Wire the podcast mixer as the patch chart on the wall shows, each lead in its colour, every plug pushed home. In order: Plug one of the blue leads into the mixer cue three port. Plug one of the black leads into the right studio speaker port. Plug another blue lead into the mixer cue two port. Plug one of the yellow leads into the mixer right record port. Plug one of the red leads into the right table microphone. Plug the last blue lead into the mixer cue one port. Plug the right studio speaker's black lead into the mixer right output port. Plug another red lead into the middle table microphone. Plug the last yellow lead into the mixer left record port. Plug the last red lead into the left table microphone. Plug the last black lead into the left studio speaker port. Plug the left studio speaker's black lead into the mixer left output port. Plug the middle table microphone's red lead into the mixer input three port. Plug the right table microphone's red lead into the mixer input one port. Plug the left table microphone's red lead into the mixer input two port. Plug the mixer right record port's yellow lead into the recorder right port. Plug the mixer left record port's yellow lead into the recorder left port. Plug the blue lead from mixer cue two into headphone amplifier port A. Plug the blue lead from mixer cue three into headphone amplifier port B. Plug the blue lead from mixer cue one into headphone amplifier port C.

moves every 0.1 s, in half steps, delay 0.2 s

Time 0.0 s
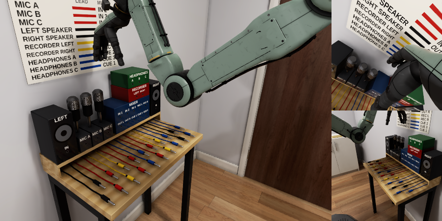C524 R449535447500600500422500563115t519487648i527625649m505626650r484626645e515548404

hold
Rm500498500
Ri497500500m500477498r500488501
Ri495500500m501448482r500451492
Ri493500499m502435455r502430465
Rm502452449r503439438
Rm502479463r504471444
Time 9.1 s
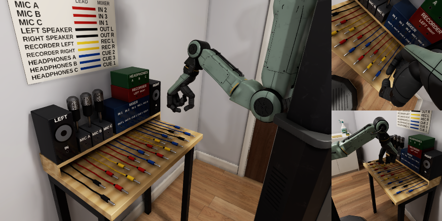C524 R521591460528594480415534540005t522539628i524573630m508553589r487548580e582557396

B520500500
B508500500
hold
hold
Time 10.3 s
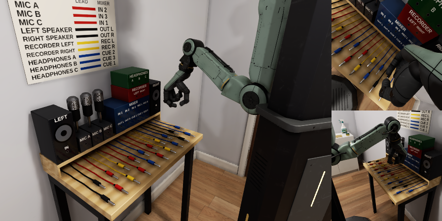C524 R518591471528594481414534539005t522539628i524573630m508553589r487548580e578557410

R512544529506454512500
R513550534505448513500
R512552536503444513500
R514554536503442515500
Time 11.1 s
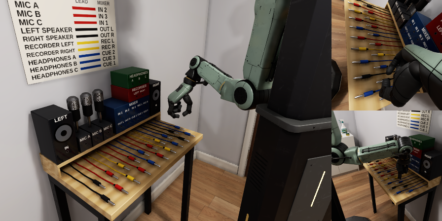C524 R522611486515599502406515470005t523539628i524573630m508553589r487548580e574557418

R509556523495442513500
R507552516493446511500
R504538509494458507500
R501524504497472503500
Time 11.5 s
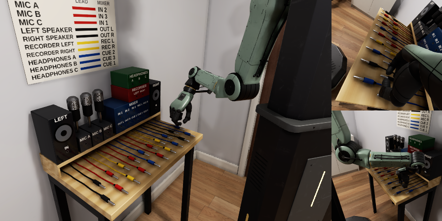C524 R524624491503600502427503431005t523539628i524573630m508553589r487548580e570554432

R502512500500486502500
R502504500500496500500
R500500500
hold
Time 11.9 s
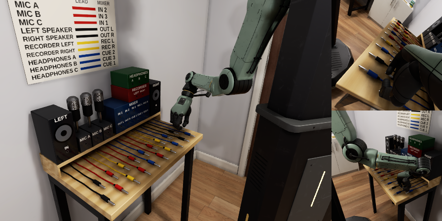C524 R525629492500600500441500419005t523539628i524573630m508553589r487548580e567552441

hold
R503506497
R508512492500498500500
R510522490
R512530491
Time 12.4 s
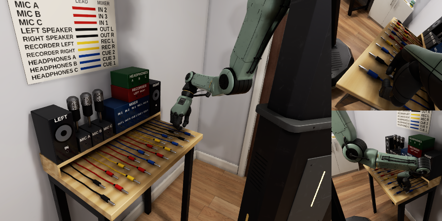C524 R525629492500600500441500419005t523539628i524573630m508553589r487548580e567552441

R508528494
R503518497500498498500
R500508500
R500504500
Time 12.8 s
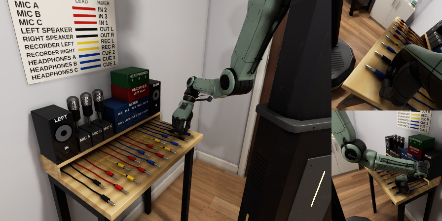C524 R527635490500600500442500419005t523539628i524573630m508553589r487548580e567552440

hold
hold
Rt500503500i500498500
Rt500506500i501496500
hold
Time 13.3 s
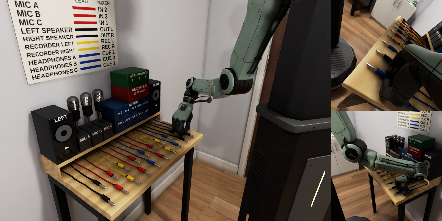C524 R527636490501600500443500418004t523539628i524573630m508553589r487548580e567552441

Ri501496500
Rt500498500i499500500
Rt500500499i500498499m500500498r500500498
Rt500502498i500498498m500500496r500500496
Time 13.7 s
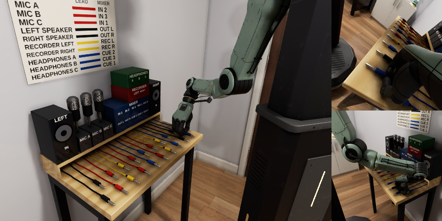C524 R527636490501600500443500418000t523545629i525569630m508553589r487548580e567552441

Rt501504498i501496498
Rt500503499m500500496r500500496
Ri500498500m500500496r500500497
Ri500498500m500500496r500500497
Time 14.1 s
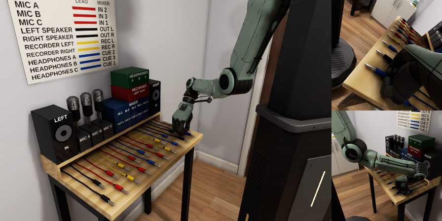C524 R527636490501600500443500418000t523545627i525567629m508553586r487548576e567552441

Rt500503499m500500496r500500497
Ri500497499m500500496r500501497
Rt501504499r500501497
Ri501496499m500500497r500501497
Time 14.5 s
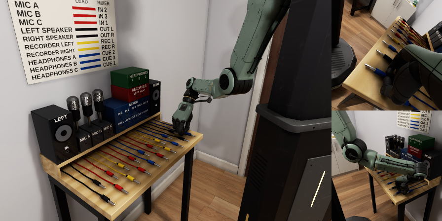C524 R527636490501600500443500418000t522545627i525567630m508553581r487548572e567552441

Rm500501497
Rt501504498i501496498r500501498
R500500500t500505498i500495498r500502499
hold
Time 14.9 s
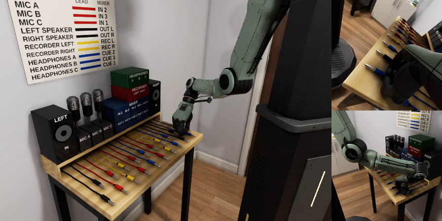C524 R527636490501600500443500418000t523546628i525566630m508553577r487550569e567552441

Ri501495498r499501499
Rt501506498
hold
R500498498
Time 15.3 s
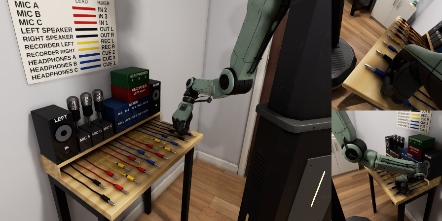C524 R527636490501600500443500418000t522546628i525566630m508554576r486552568e567552441

R503492497500502500500
R510484490502506500500
R521474480502516498500
R523466472503528497500t501506497i501494497
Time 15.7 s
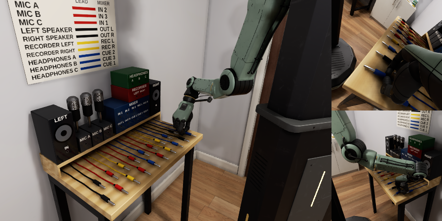C524 R528635489501600500442501419000t522546628i525566630m508554576r486552567e567552440

R517464469506542493500t501507497i501493497
R506466473506554491500t501508496i501492496
R489472483503564488500t501509496
R475480494501570488500t501506497i501494497r501500501
